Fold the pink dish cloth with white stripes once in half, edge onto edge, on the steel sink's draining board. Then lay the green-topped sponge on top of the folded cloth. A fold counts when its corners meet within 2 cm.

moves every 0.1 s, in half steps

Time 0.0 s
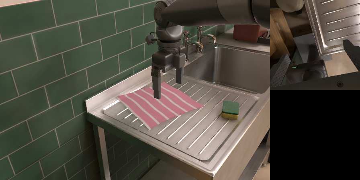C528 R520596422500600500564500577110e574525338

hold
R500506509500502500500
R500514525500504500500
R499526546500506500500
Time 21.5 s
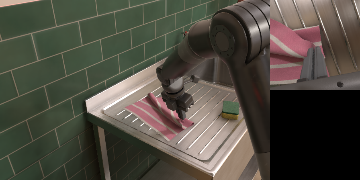C528 R538642453525594523568500427002e548533359

R529448525
R527448522
R507462505
R485482485
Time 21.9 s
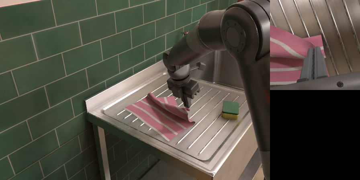C528 R543633457525594523568500427002e552532357

R468508474
R466532470
R469550471
R474554476
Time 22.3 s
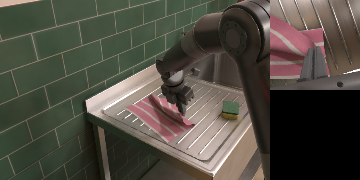C528 R537638452525594523568500427002e550532356

R478558480
R480558483
R483552484
R486540487
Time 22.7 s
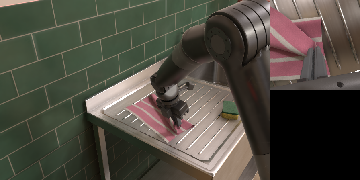C528 R532649448525594523568500427002e544535358

R494522492
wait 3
R500500500500500500522
hold
hold
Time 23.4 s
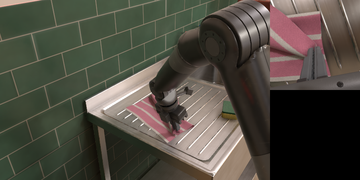C528 R531652447525594523568500427002e542535359

hold
hold
hold
hold
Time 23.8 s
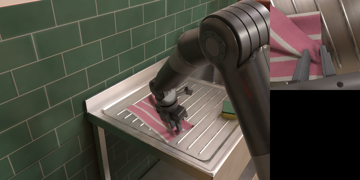C528 R531652447525594523568500427024e542535359

hold
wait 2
R500492500498496501500
R500478500496486500500
R502460508494474501500
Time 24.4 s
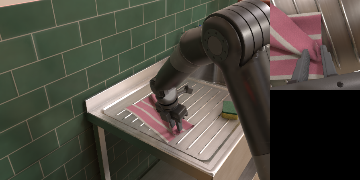C528 R531651447524594523571499430024e544534358

R501444520491462500500
R503440539487450500500
R504448563485440501500
R508464584485438501500
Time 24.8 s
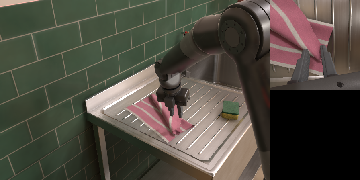C528 R532639455516596522590495457024e551533360

R508480593484436499500
R507492596482434500500
R508502597483434502500
R508508597485434501500
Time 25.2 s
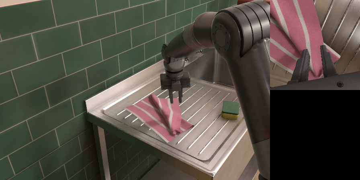C528 R534637474507599515600493503024e552539376

R506514597485434501500
R506520594485434501500
R508528593485436501500
R507536587487442500500
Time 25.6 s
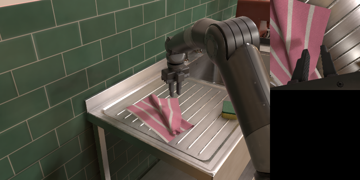C528 R535641494501600505588496548024e554552397

R506542576489454501500
R504542559494470501500
R502538542
R500526525500496500500
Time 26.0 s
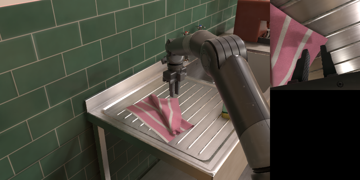C528 R536649507500600500574500567024e556566411

R501512511
hold
hold
hold
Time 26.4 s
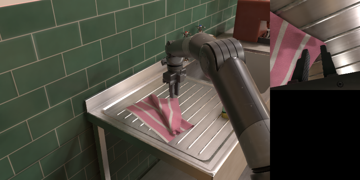C528 R536651508500600500574500567024e556568413

R500502500
R500506500
R499510498
R501512497
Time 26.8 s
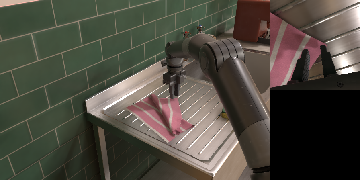C528 R536652508500600500574500567024e555568413

R502512499
R502510499
R500510500
R500512500
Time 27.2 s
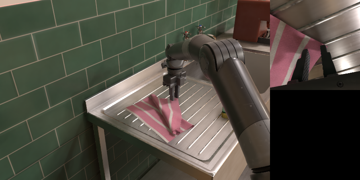C528 R536655508500600500574500567024e555568413

R500512500
R500512500
R500512500
R500512500
R500500500
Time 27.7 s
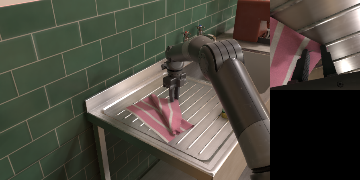C528 R536656508500600500574500567024e555569413

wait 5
R499504498
R499506498
hold
R500506500
hold
hold
R500506500500500500490
R500506500500500500490
R500506500500500500490
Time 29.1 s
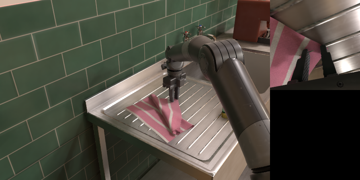C528 R536656508500600500574500567024e555569413

hold
hold
R499506498500500500493
R499506498500500500493
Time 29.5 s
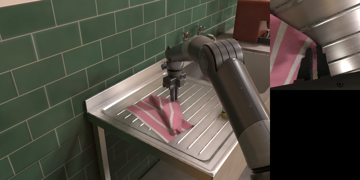C528 R536656508500600500574500567006e555569413

hold
R500506500498500501495
hold
hold
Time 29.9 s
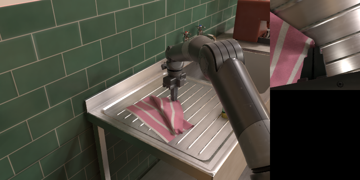C528 R536656508500600500574500567001e555569413

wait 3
R502504499
R499500498500502500500
R494488492501508497500
R484472483501516497500
R471448475502526495500
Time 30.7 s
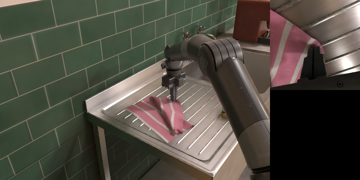C528 R535654506501600500578499563001e554567411

R460432467503536492500
R444422462503542492500
R432426461503544492500
R415442468503546492500
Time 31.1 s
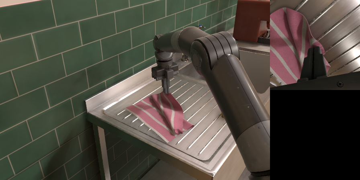C528 R524639499506600501592494539001e546561403

R405464473502546490500
R401500480502546490500
R401530484503544489500
R411552490503542492500
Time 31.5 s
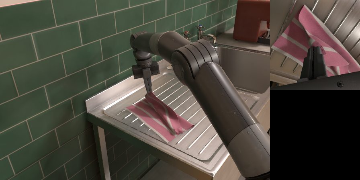C528 R504638494514599499599487507001e534567402

R426558492503540494500
R448552496502532495500
R465536498503520496500
R485520501502510499500
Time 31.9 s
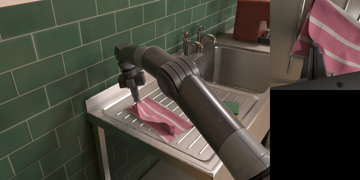C528 R492648493518598497597482485001e525578405

hold
hold
hold
hold
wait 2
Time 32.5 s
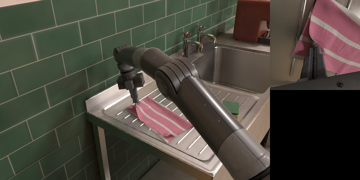C528 R492649493517598497597483483001e525578405

R493508499
R486516499
R482522496
R485518497
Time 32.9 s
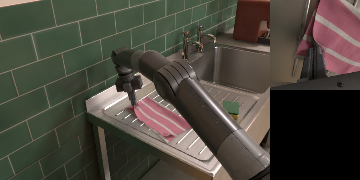C528 R489652493517598497597483483001e523580405

R490512498
hold
hold
R500500500500500500514
hold
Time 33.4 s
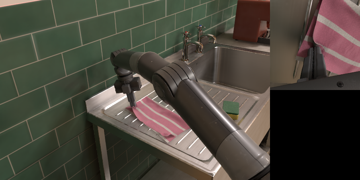C528 R488653493517598497597483483001e523581406

hold
hold
hold
hold
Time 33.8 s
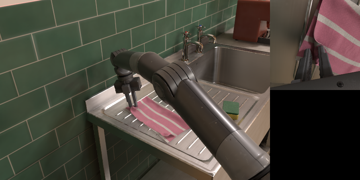C528 R488653493517598497597483483015e523581406

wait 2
R500496500
R500480500501500506500
R506466499501502515500
R528466497503502523500
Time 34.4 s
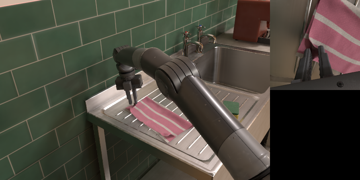C528 R489649493511599498598489483015e525578405

R546480494504500525500
R543508491503500519500
R524532494
R496532500
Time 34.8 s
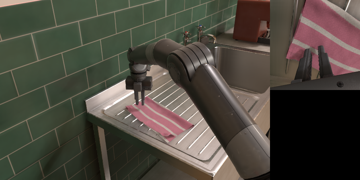C528 R496651492500600500598500482015e532567401

R473516505
R460506505
R458504506
R459506508
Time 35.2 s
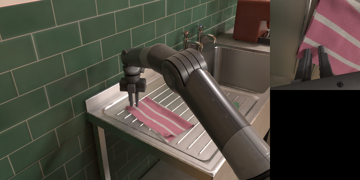C528 R488653493500600500598500482015e529572403

R459510508
R463512506
R469510505
R481504503
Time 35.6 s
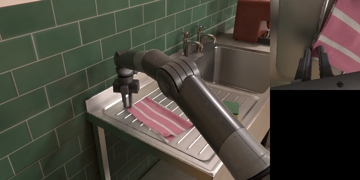C528 R481655494500600500598500482015e526578406

hold
R500486500
R500474500
R500460500
